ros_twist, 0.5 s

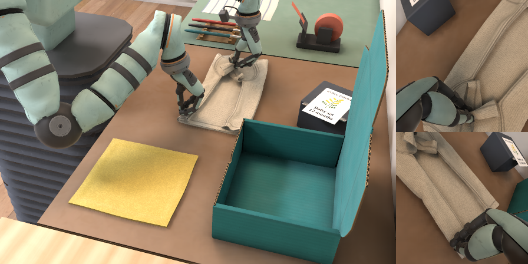R 380 -90 23, -35 0 -94, 94 1 -35, 0, tips 11 40 102, 20 39 104, 2 42 105. L 463 119 40, -52 8 -85, -84 13 53, 0, tips 13 -33 106, 18 -43 106, 5 -42 105. Base. Camera 657 -894 642, -22 74 -63, 96 28 0

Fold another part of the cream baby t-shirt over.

right_twist: {linear: {x: 0.019, y: 0.000, z: -0.003}, angular: {x: 0.00, y: 0.00, z: 0.00}}
right_gripper: {position: 0.000}
right_thumb: {thumb_x: 0.006, thumb_y: 0.031, thumb_z: -0.021}
right_index: {index_x: -0.004, index_y: -0.021, index_z: -0.013}
right_middle: {middle_x: 0.002, middle_y: -0.012, middle_z: -0.006}
left_twist: {linear: {x: 0.016, y: -0.001, z: 0.010}, angular: {x: 0.00, y: 0.00, z: 0.00}}
left_gripper: {position: 0.000}
left_thumb: {thumb_x: 0.000, thumb_y: 0.000, thumb_z: 0.000}
left_index: {index_x: 0.000, index_y: 0.000, index_z: 0.000}
left_middle: {middle_x: 0.000, middle_y: 0.000, middle_z: 0.000}
cmd_vel: {linear: {x: 0.000, y: 0.000}, angular: {z: 0.000}}
